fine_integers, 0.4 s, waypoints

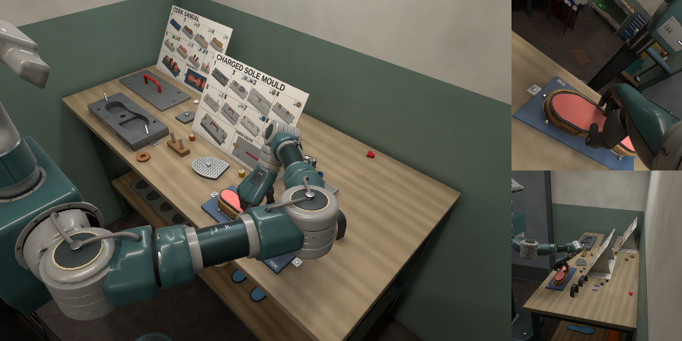R 470 -105 64, -1 -4 -100, -100 -2 1, 23, tips 16 21 106, 17 73 108, 6 43 74, -10 40 66, -21 39 59. Base. Camera 46 -519 772, 52 52 -68, 70 -71 -1
47012,-10465,6405,22179,-21795,302,2257,1640,2074,10594,1656,7322,10753,617,4340,7409,-982,4016,6586,-2127,3889,5934,0,0,0

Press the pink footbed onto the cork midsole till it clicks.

47065,-11277,5727,22223,-21814,355,2272,1631,2054,10595,1618,7316,10771,618,4358,7423,-1004,4060,6609,-2064,3930,5987,17,-15,0
